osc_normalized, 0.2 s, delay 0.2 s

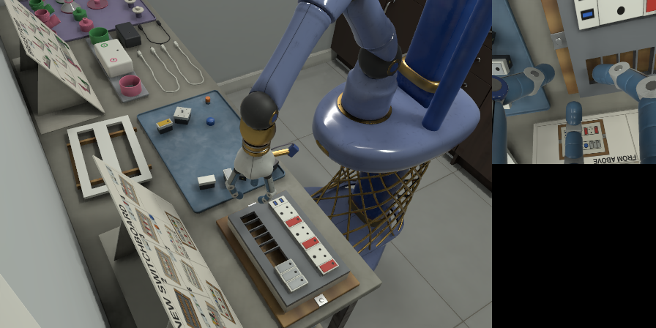R 524 136 111, 0 0 -100, 66 75 0, 42, tips 0 -30 147, 25 14 147, -25 14 147. Base. Camera 891 677 927, -36 -57 -74, -87 49 5

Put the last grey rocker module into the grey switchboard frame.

[-0.013, -0.199, -0.029, -0.004, 0.009, 0.213, 0.27, 0.000, 0.000, 0.000, 0.000, 0.000, 0.000, 0.000, 0.000, 0.000, 0.000, 0.000, 0.000]
